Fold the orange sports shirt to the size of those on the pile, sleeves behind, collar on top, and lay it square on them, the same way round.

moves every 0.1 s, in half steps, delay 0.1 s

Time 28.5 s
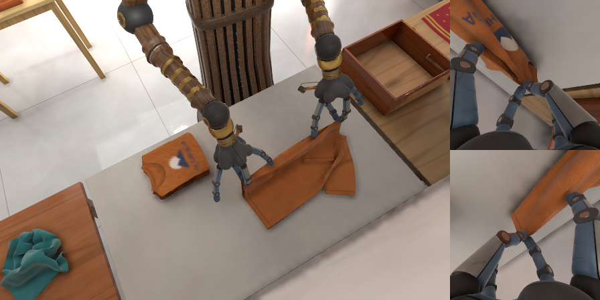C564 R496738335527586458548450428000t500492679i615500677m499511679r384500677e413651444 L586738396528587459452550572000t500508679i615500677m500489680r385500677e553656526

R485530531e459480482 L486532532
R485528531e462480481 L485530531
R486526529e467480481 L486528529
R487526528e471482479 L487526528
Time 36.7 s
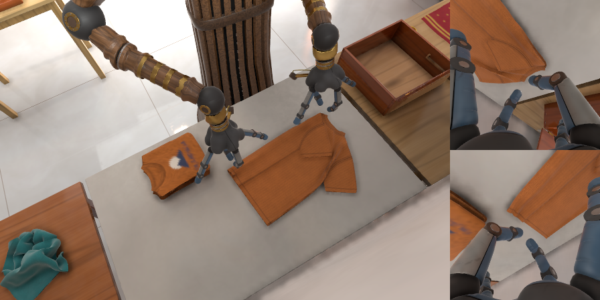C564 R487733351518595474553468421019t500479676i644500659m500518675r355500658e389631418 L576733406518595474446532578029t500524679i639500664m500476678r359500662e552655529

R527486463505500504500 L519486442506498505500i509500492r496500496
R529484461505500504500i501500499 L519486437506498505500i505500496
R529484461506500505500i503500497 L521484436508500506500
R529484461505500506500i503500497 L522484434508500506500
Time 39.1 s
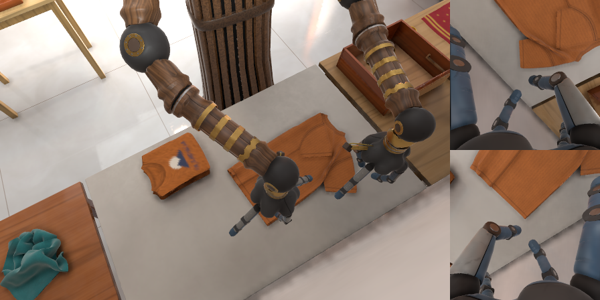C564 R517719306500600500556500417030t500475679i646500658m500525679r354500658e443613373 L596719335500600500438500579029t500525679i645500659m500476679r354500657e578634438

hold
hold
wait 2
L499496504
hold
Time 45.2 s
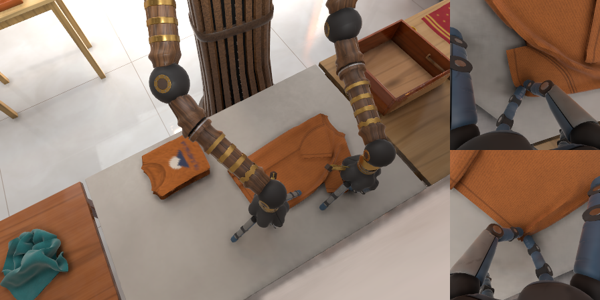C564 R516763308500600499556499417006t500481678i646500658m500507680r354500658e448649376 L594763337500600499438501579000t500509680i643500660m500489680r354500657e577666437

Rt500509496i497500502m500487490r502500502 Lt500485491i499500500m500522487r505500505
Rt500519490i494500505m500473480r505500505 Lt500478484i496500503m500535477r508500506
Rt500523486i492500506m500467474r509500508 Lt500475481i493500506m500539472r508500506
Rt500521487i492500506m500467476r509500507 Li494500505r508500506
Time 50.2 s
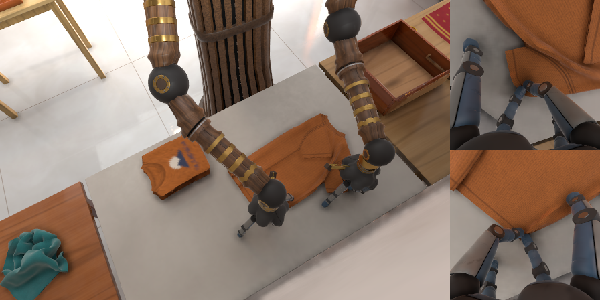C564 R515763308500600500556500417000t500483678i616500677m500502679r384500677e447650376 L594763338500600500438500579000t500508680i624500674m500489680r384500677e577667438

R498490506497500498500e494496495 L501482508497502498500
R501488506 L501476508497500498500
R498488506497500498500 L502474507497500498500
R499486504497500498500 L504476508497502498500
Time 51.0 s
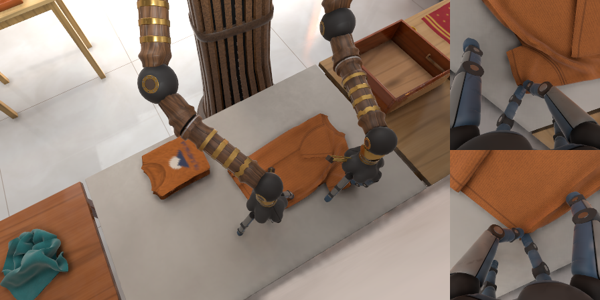C564 R515759309503600496556494417000t500483678i615500677m500502679r384500677e440650376 L595754340503600495440506580000t500508680i623500674m500489680r384500677e576672446

R499492504 L501488506
L502492504
hold
L500498503498500499500
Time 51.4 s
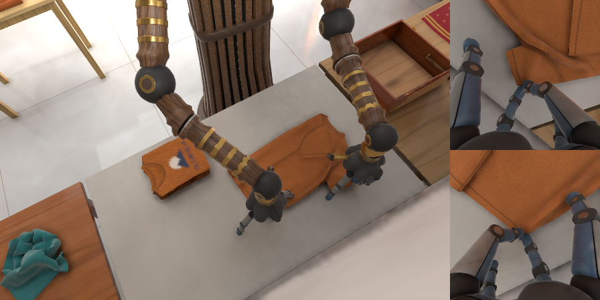C564 R515758309504600495556493417000t500483678i615500677m500502679r384500677e438650377 L595752340504600495440506580000t500508680i623500674m500489680r384500677e576673447

hold
R500496503
hold
hold
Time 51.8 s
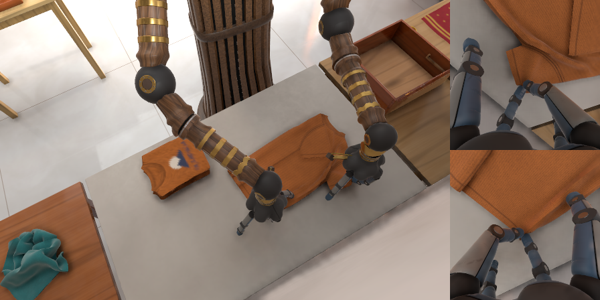C564 R515758309504600495556493417000t500483678i615500677m500502679r384500677e438650377 L595751340504600494440507580000t500508680i623500674m500489680r384500677e575674448

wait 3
R500498503497500500500
hold
R500498503500500500500
hold
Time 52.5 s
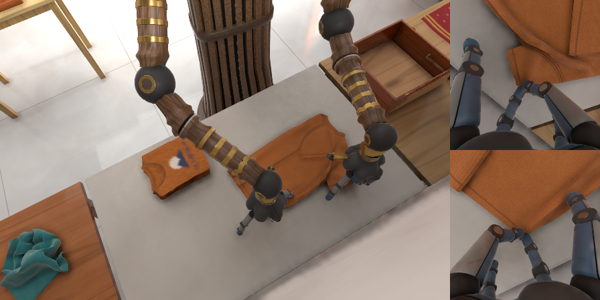C564 R515758309504600494556493417000t500483678i615500677m500502679r384500677e437650377 L595752340504600494440507580000t500508680i623500674m500489680r384500677e575673448

hold
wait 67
L502496501
R499496504498500499500 L500492503
R499494504 L502488504498502499500
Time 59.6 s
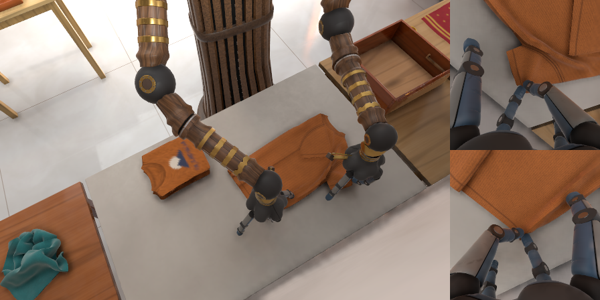C564 R515758309504600494556493417000t500483678i615500677m500502679r384500677e438650377 L595751340504600494440507580000t500507680i623500675m500489680r384500677e576673448

R499492504498500499500 L501486506
R498492503 L502486507498500499500
R499492504497500498500 L502484507497500498500
R501492506 L501482508
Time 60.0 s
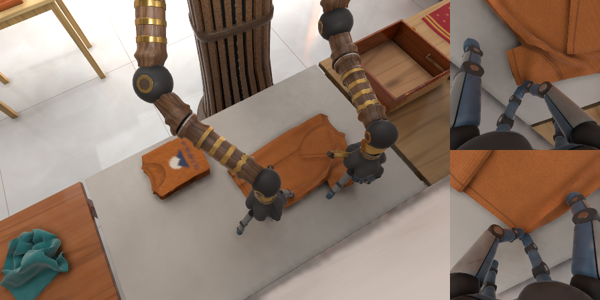C564 R515757310505600493555492417000t500483678i615500677m500502679r384500677e436651377 L595749341505600493440509580000t500507680i623500675m500489680r384500677e575674449

R498492506497500498500 L500478510497502498500
R496490505496500499500 L499478512
R497490508496500499500 L498476513497500498500
R498490509495500496500 L496474515495500496500
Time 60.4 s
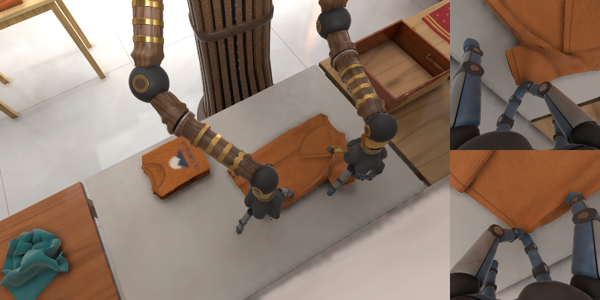C564 R514756310506599490555489418000t500483678i615500677m500502679r384500677e432651379 L595745342507599491441511580000t500507680i623500675m500489680r384500677e575676453

R496490509495500496500 L494474518495502496500
R494490511495500496500 L492472521495502496500
R493492512494500495500 L489470529494502495500
R495492514494500495500e477506510 L484470535494504495500
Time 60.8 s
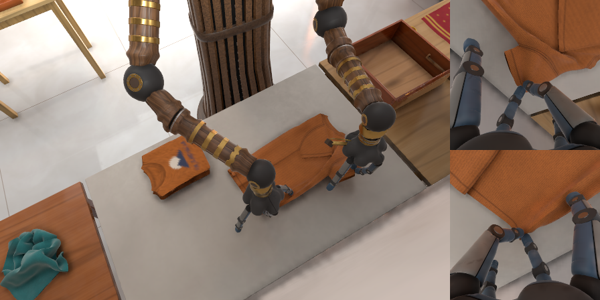C564 R514754312509599487555484418000t500483678i615500677m500502679r384500677e427653381 L594739346509599487442516580000t500507680i623500675m500488681r384500677e573679458

R491490516494500495500e474504511 L479470539494504495500
R491490516492500494500 L477474540494502495500
R492494517492500494500 L476480542492502494500
R492496514491500496500 L476486542492500494500
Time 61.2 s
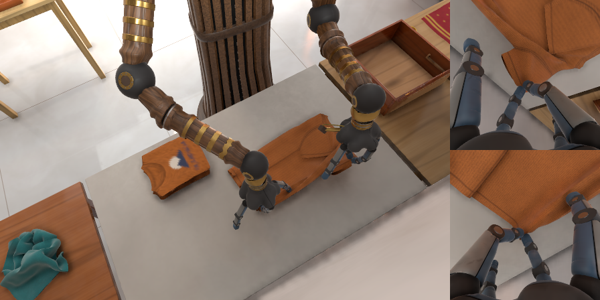C564 R512752314513597481554477419000t500483678i615500677m500502679r384500677e420655385 L590732353512597481445523581000t500507680i623500675m500488681r384500677e569684469

R492496514491500496500 L475488544494500495500
R492498517492500494500 L471490546494500495500
R491496516492500494500 L470492547492500494500
R490496517492500494500 L470496547492500494500
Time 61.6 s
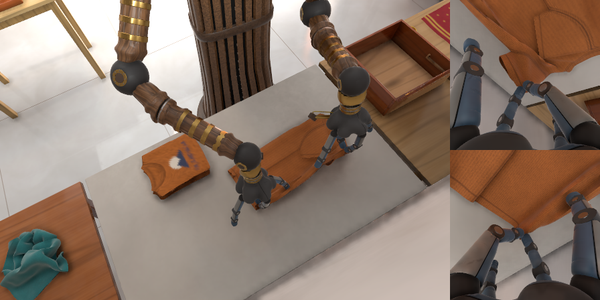C564 R510752317517595475553470421000t500483678i615500677m500502679r384500677e414658391 L584729363516595475447530579000t500507680i623500675m500488681r384500677e565688481

R491500518492500494500 L470502550492500494500
R490502520489500494500 L468510553490500493500
R488502519489500494500 L468518553490500493500
R490506520490500493500 L466524552490500493500
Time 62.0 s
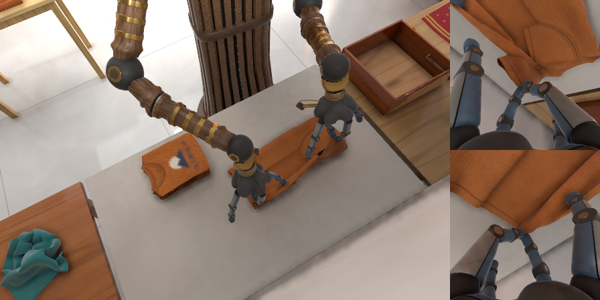C564 R508752320521593469552462423000t500483678i615500677m500502679r384500677e408662398 L577730373521593469448538577000t500507680i623500675m500488681r384500677e560690497

R492508517490500493500 L470526547490500493500
R492506514491500496500e484508525 L473526542492500494500
R492506514494500495500 L477528538492500494500
R493506512494500495500 L479532534494500495500
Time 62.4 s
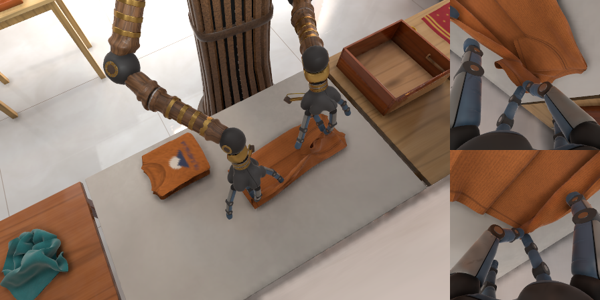C564 R506753323525589462550454426000t500484678i615500677m500502679r384500677e404665406 L570735383525589462450545574000t500507679i623500675m500488681r384500677e556690512

R494506511494500495500 L482534531494500495500
R497506510494500495500 L485532526492500497500
R497504508492500497500 L488530523492500497500
R498504509494500498500 L489528522495500496500i506500496
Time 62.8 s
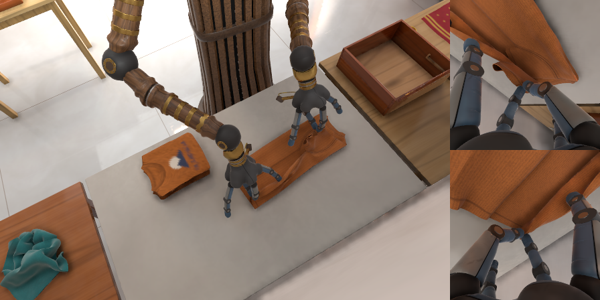C564 R504755325529586458548449428000t500484678i615500677m500502679r384500677e401667411 L566743389528586458452551571000t500507679i623500675m500488681r384500677e554689523

R497504508497500498500 L490526517497500498500
R498504506497500498500 L491524516497500498500
R498504506497500498500 L493522512497500498500
R498502506497500498500 L496520512496500499500
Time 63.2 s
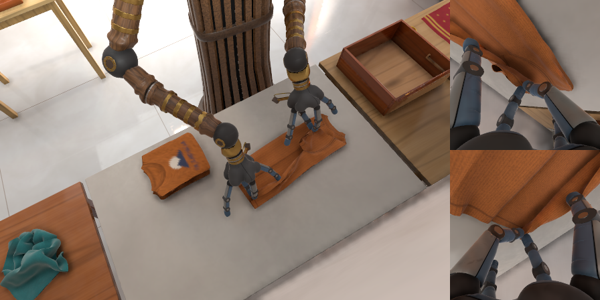C564 R504756326530584455547446430000t500484678i615500677m500502679r384500677e400668415 L564749393531584455453554570000t500506679i624500674m500488681r384500677e553688528

R499502504 L496516512496500499500
R500502503498500499500 L497514510
L497514508498500499500
R498500503498502499500 L499512504
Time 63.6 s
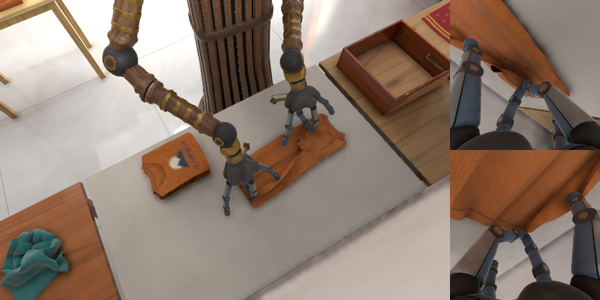C564 R504757327532583454546444431000t500484678i615500677m500502679r384500677e400669416 L563753395531583454454556569000t500506679i624500674m500488681r384500677e553688531

R499500504 L499510504498500499500
R502500504497500500500 L499506504
L500504503
hold
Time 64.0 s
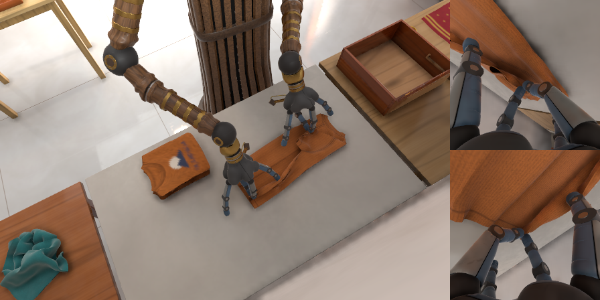C564 R503757327532582453546443432000t500484678i615500677m500502679r384500677e400669418 L562755395532582453454557568000t500506679i624500674m500488681r384500677e553687531

hold
L500498503
R500498503
hold
Rt500520487m500468475 Lt500476483
Rt500514491i508500496m500479483r492500497 Lt500485488m500527480r493500497
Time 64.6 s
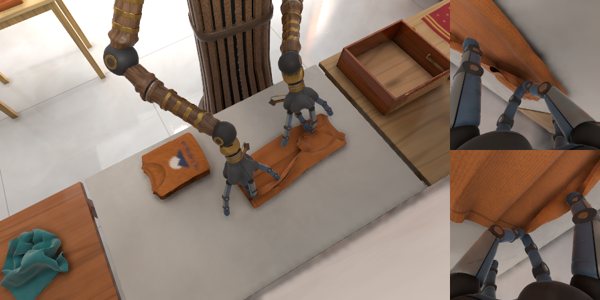C564 R503757327532582452546443432000t500484678i615500677m500502679r384500677e400669418 L562755395532582453454557568000t500506679i624500674m500488681r384500677e553687532

Rt500503498i519500489m500503496r483500491 Lt500505498i513500491m500506492r483500491
Rt500494501i523500486m500519501r478500487 Lt500515500i521500484m500491498r477500487
Rt500492503i520500487m500524503r483500489 Lt500517501m500488499r484500490
Rt500491503i514500490m500520501r485500488 Lt500514501i513500489m500485502r486500489
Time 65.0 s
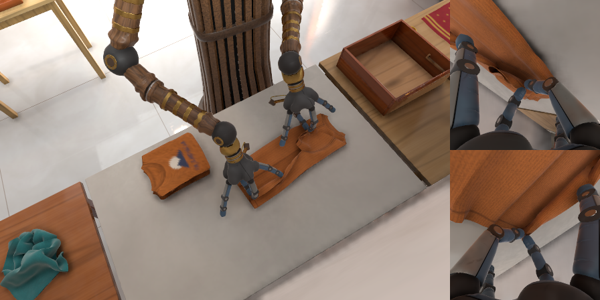C564 R503757327532582452546443432009t500482677i634500667m500511678r366500667e400669418 L562755395532582453454557568008t500515678i634500667m500487676r365500667e553687532

Rt500497501i509500493m500508500r491500492 Lt500505500m500493501r495500495
Rm500500499 Lt500499500i507500494m500498501r490500491
Lt500498500r491500492
Lt500499500r491500492
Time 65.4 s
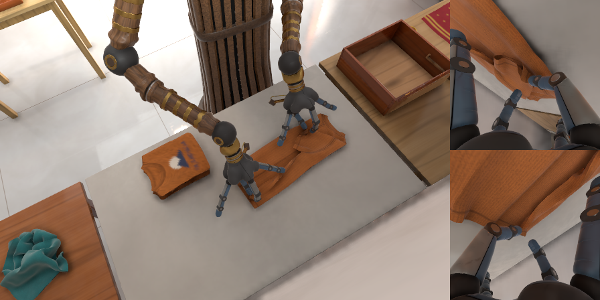C564 R503757327532582452546443432027t500477679i646500658m500524679r355500658e400669418 L562755395532582453454557568027t500523679i640500662m500477679r360500663e553687532

Li505500496r495500496
Lr497500497
Lr499500499
Li501500499
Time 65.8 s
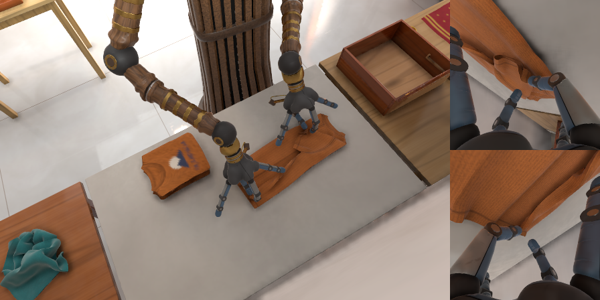C564 R503757327532582452546443432026t500477679i646500658m500523679r354500657e400669418 L562755395532582453454557568026t500523679i646500658m500477679r354500658e553687531

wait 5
R499498504 L499500504
R497498508502500501500 L497500508
R493498512503500502500 L495498514
R491496516505500504500 L492496517
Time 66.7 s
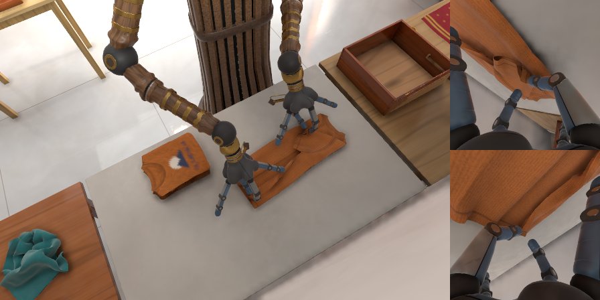C564 R503757328531583453546444431026t500477679i646500658m500523679r354500657e399669418 L561755396532582453454557568026t500523679i646500657m500477679r354500657e553687532

R488496519508500506500 L488496519
R489494522511500506500 L487496520
R488494523511500506500 L489492522
R486492525510500507500 L489488522502500501500
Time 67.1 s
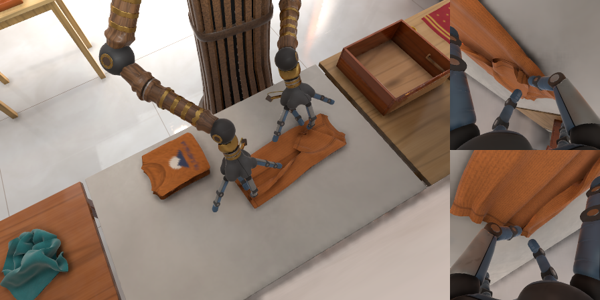C564 R500757332528586458548450428026t500477679i646500658m500523679r354500657e397668417 L559754400532582453454557568026t500523679i646500657m500477679r354500657e552686535

R485484524508500506500 L486482522505500504500
R486476522506500505500 L486476522506500505500
R488468519505500504500 L490470517506500505500
R492464517505500504500e484482485 L495466514508500506500
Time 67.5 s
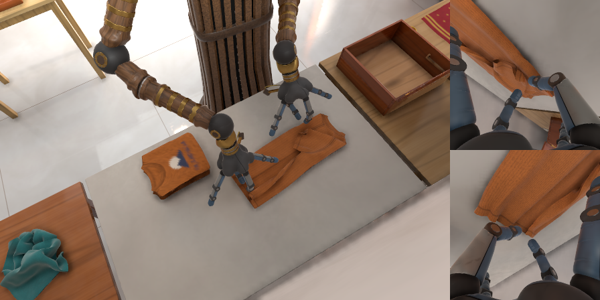C564 R496753337525590463550456426026t500477679i646500658m500523679r354500657e394665416 L556750405530585456453553570026t500523679i646500657m500477679r354500657e552685538

R494464511505500504500e488482479 L498464509511500506500
R498464506505498504500e494486481 L500466503511500506500
R501464506505498504500 L501466498510500507500
R499464504505500504500 L503466500510500507500
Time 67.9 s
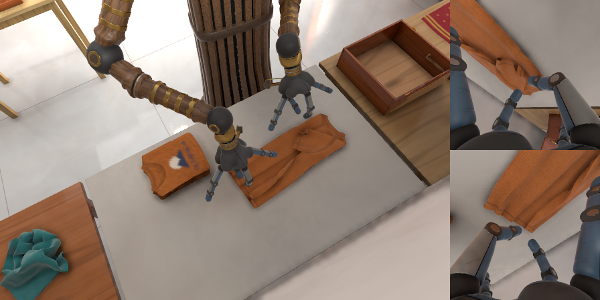C564 R495745339523591466551459424026t500477679i646500658m500523679r354500657e391662414 L555743406526589462451546574026t500523679i646500657m500477679r354500657e551686537

R500464503505500504500 L503466500508500506500
R500466503505500504500 L502468501508500506500
R502468504503500502500 L502470501509498504500
R500470503503500502500 L502474501508500503500
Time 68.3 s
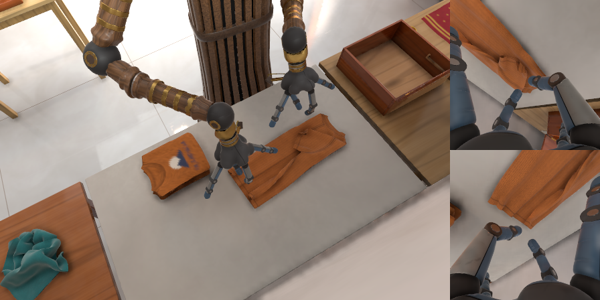C564 R495738339520593469552463423026t500477679i646500658m500523679r354500657e390659410 L555736406521592467449539576026t500523679i646500657m500477679r354500657e552687532

R500476503503500502500 L502476501505500504500
R502480501 L502482501505500504500
R502484501502500501500 L502486501
R500490503 L502490501
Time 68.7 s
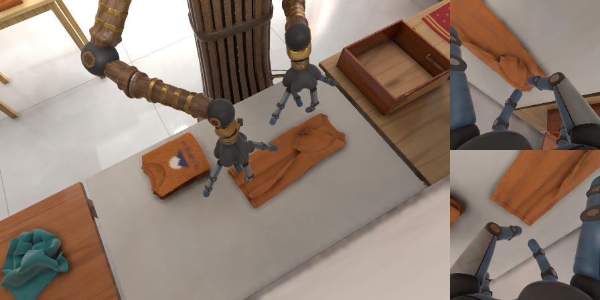C564 R495733339519594471552465422026t500477679i646500658m500523679r354500657e390658408 L555731406519594471448535578026t500523679i646500657m500477679r354500657e552688528

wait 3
R502498501
hold
R502498501 L503500502
hold
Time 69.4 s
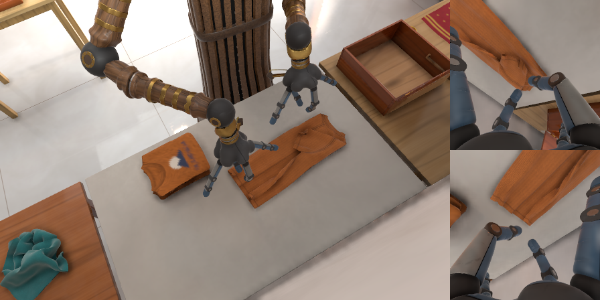C564 R495733339519594472553466422026t500477679i646500658m500523679r354500657e390657408 L555730406519594471448535578026t500523679i646500657m500477679r354500657e552689527

hold
hold
Lt500504502i498500502m500496502r502500502
Lt500525507i490500508m500475507r510500508
Lt500547509i477500516m500446508r523500516
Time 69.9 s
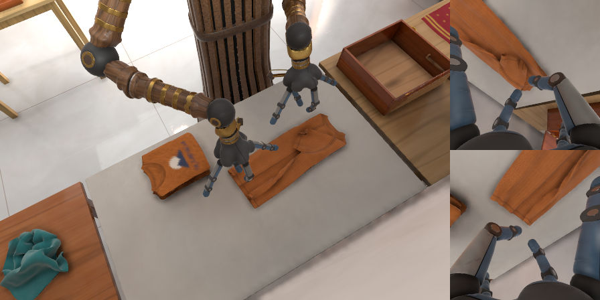C564 R495733339519594472553466422026t500477679i646500658m500523679r354500657e390657408 L555731406519594471448535578030t500525680i646500658m500475680r355500658e552689527

Lt500569501i469500518m500425500r531500518
Lt500560495i473500514r527500514
Lt500540491m500460491
Lt500519494
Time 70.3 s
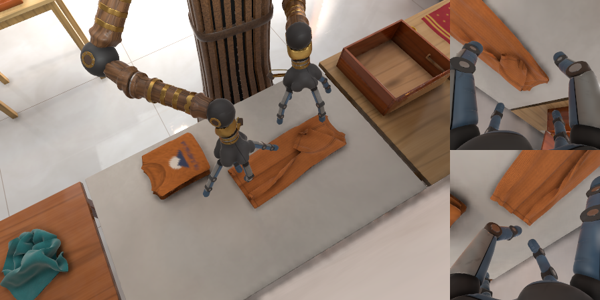C564 R495733339519594472553466422026t500477679i646500658m500523679r354500657e390657408 L555731406519594471448535578176t500598683i614500677m500403683r386500677e552689527

hold
hold
hold
Lt500499500
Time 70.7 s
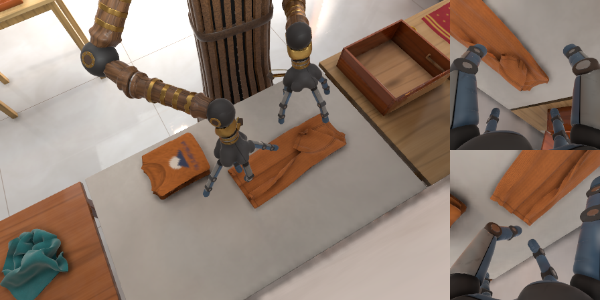C564 R495733339519594472553466422026t500477679i646500658m500523679r354500657e390657408 L555731406519594471448535578195t500611679i610500679m500391679r390500679e552689527

Rt500496502i499500501m500504502r501500502 Lt500499500
Rt500475507i490500507m500525507r510500508
Rt500451508i478500515m500554508r523500516
Rt500432502i469500518m500575500r531500519
Rt500441495i474500514r527500514
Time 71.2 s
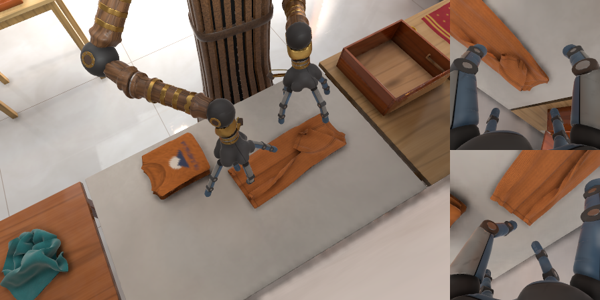C564 R495733339519594472553466422072t500453686i636500665m500545686r363500665e390657408 L555731406519594471448535578195t500610679i610500679m500391679r390500679e552689527

Rt500461492m500540491
Rt500480494
Ri497500501
hold
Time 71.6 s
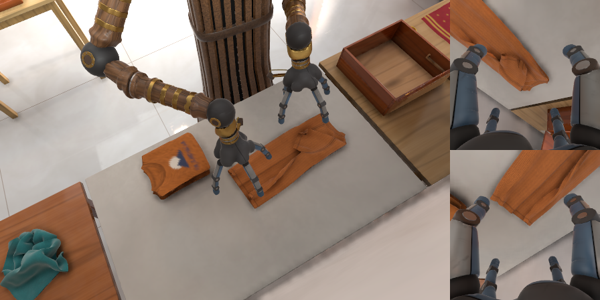C564 R495733339519594472553466422194t500392680i611500679m500606680r390500679e390657408 L555731406519594471448535578195t500610679i610500679m500391679r390500679e552689527

Rt500499499
Rt500510500i494500500m500495500r506500500 L500500500502498501500t500494500i494500500m500505500r506500500
Rt500514500i489500500m500489500r512500500 Lt500489500i488500500m500511500r512500500
R500496503502498501500i489500500m500489500r512500500 L501496496500498503500t500488500i489500500m500512500r511500500
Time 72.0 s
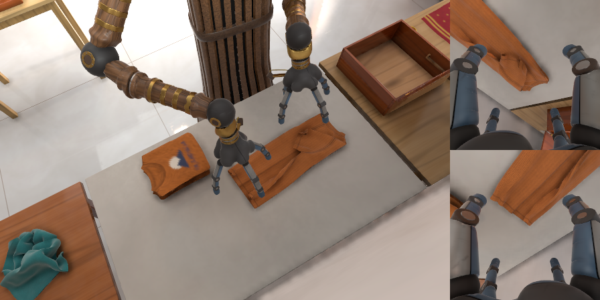C564 R495733339519594472553466422195t500391679i608500679m500608679r392500679e390657408 L555731406519594472447534578195t500608679i609500679m500392679r391500679e552689526

R500494507502496501500t500508499i490500499m500490499r511500499 L499494492500496503500t500491500i489500500m500511500r511500500
R498494509500494503500t500505500i490500500m500490500r511500500 L498494489502492501500t500494500i489500500m500511500r511500500
R497492508500492503500t500505500i490500500m500489500r512500500 L498492486503490502500t500495500i489500500m500511500r511500500
R497490508502492504500t500506500i489500500m500488500r513500500 L497490480502490504500t500495500i489500500m500511500r511500500
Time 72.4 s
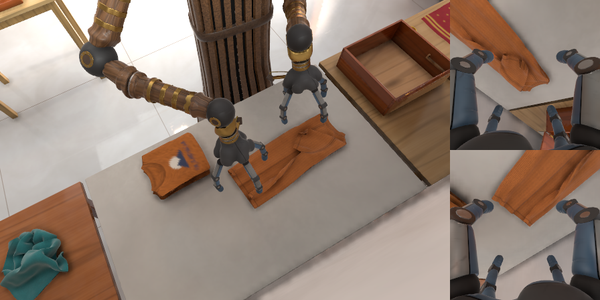C564 R495732340519594473555467423169t500405679i594500679m500594679r407500679e389656407 L555730403519594473444533576168t500595679i594500679m500407679r406500679e553689523

R496490509502492504500t500507500i489500500m500489500r512500500 L495490476501490506500t500493500i489500500m500511500r511500500
R497490510502490504500t500508500i489500500m500489500r512500500 L495488474502488507500t500492500i489500500m500511500r511500500
R494490511502488504500t500508500i489500500m500488500r512500500 L496486472505484506500t500492500i489500500m500511500r511500500
R494488511504486505500t500508500i489500500m500488500r512500500 L493486470505484506500t500492500i489500500m500511500r511500500
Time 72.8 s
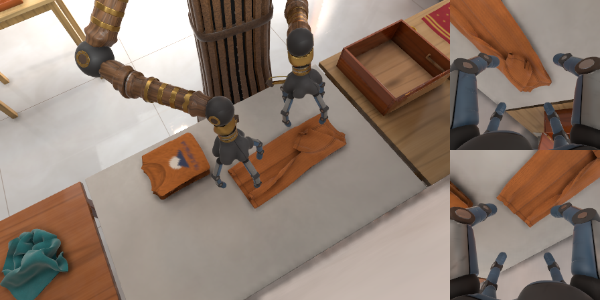C564 R494730342518595475561469427147t500413679i581500679m500580679r422500679e388654404 L554728398518596477437529572147t500587679i580500679m500420679r420500679e554690514

R493488512504486505500t500509500i489500500m500488500r512500500 L492486467505484506500t500491500i488500500m500512500r511500500
R493486512504486505500t500509500i488500500m500488500r512500500 L492486464504482508500t500491500i488500500m500512500r512500500
R494486515504486505500t500509500i488500500m500488500r512500500e493474480 L490484460504480508500t500491500i488500500m500512500r512500500
R494486515502484507500t500510500i488500500m500488500r512500500 L488484459506480509500t500491500i488500500m500512500r512500500
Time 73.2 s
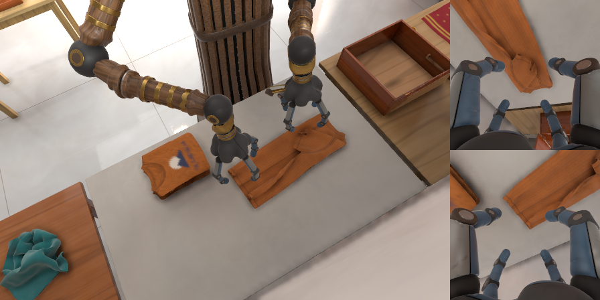C564 R492728344517596479570474433122t500424679i568500679m500566679r436500679e386649401 L552725390516597483426523563123t500576679i567500679m500434679r433500679e557691500

R493486512502484507500t500511500i488500500m500488500r512500500 L488484459506478509500t500489500i488500500m500512500r513500500
R493486512505484506500t500512500i487500500m500487500r512500500 L488484459506478509500t500488500i487500500m500513500r513500500
R492484514505484506500t500512500i487500500m500487500r512500500 L485484456504478511500t500488500i487500500m500513500r513500500
R494484515504484505500t500512500i487500500m500487500r512500500 L483486455504476511500t500488500i487500500m500513500r513500500
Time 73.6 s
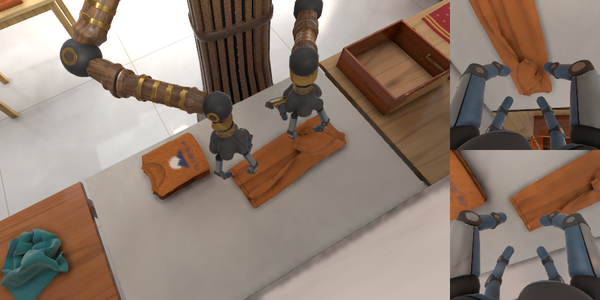C564 R490725347514598484579479442095t500437679i553500679m500552679r450500679e384644397 L548722381512599489415516551096t500563679i553500679m500448679r448500679e561689484

R494486515504484505500t500513500i487500500m500487500r512500500 L483486455506476512500t500487500i487500500m500513500r513500500
R492486517504484508500t500513500i487500500m500487500r512500500 L482486454506476512500t500487500i487500500m500513500r514500500
R492486514504484508500t500513500i487500500m500487500r512500500 L482488454504476511500t500487499i487500499m500513499r514500499
R493486512504484505500t500513500i493500500m500494500r506500500 L481490456506476509500t500487499i493500499m500507499r507500499
